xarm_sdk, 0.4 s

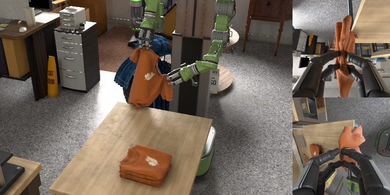R 481 -137 331, 43 0 -90, -90 0 -43, 0, tips 19 -10 144, 18 5 143, -18 9 143, -18 -6 143. L 462 -9 154, 3 -84 -54, 100 2 2, 0, tips 18 8 145, 18 -8 144, -18 -7 144, -18 8 144. Base. Camera 2087 431 1024, -82 -28 -50, -33 94 1
right.set_servo_cartesian([480.6, -137.0, 330.7, -154.3, 0.0, -89.8])
right.set_gripper_position(0)
right.move_thumb(18.7, -9.5, 144.2)
right.move_index(18.4, 5.4, 142.5)
right.move_middle(-18.4, 8.5, 143.4)
right.move_ring(-18.4, -5.9, 143.2)
left.set_servo_cartesian([462.0, -8.6, 154.1, 177.6, 57.5, 89.1])
left.set_gripper_position(0)
left.move_thumb(18.4, 7.8, 144.7)
left.move_index(18.4, -7.5, 144.2)
left.move_middle(-18.4, -7.3, 144.1)
left.move_ring(-18.4, 8.1, 144.3)
base.move(0.0, 0.0, 0.0)

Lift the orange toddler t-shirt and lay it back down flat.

right.set_servo_cartesian([471.7, -136.5, 312.0, -158.2, -0.2, -89.7])
right.move_thumb(18.7, 11.4, 132.2)
right.move_index(18.4, -21.2, 125.6)
right.move_middle(-18.4, -20.3, 126.0)
right.move_ring(-18.4, 22.8, 124.9)
left.set_servo_cartesian([458.9, 33.3, 172.3, 176.0, 45.2, 88.6])
left.move_thumb(18.4, -14.2, 131.6)
left.move_index(18.4, 23.5, 124.1)
left.move_middle(-18.4, 23.5, 124.8)
left.move_ring(-18.4, -23.1, 124.9)
base.move(0.1, 0.0, 0.0)
